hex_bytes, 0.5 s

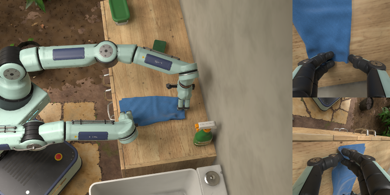R -70 1658 684, -1 87 49, -17 -48 86, 0, tips 0 -6 173, 15 9 176, -15 9 176. L 192 1665 810, -1 100 1, -4 -1 100, 40, tips 0 32 177, 15 -31 178, -15 -31 178. Camera 2509, 1 90 44, 100 -1 0

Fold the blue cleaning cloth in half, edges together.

800801800800800800FFF8008008008008008008008008007FE7A580280780381DD2E8007B080080083F805800851808
